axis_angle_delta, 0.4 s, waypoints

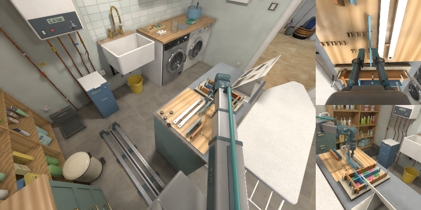R 652 358 942, 0 0 -100, 1 100 0, 20. Base. Camera 6 225 1613, 42 45 -79, 73 -68 0

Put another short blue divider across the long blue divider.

position: -1.9 0.5 -1.8; rotation: 0.48 0.50 0.72 0.7
